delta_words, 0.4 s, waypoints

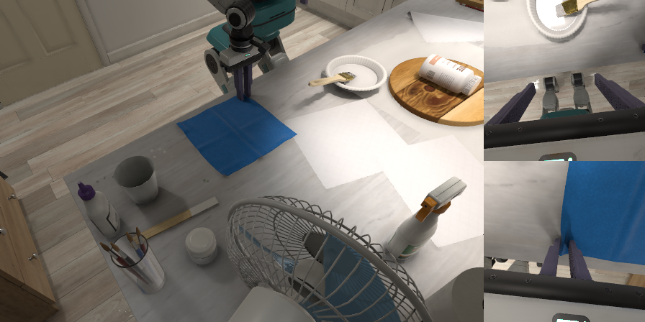R -20 645 818, -1 100 0, -79 -1 -61, 19. L 228 436 1044, 0 100 0, -79 0 -62, 128. Camera 658, -3 77 64, 100 4 0

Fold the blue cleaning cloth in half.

R left 2 down 2 near 1 tipaway 0 close 10 L near 1
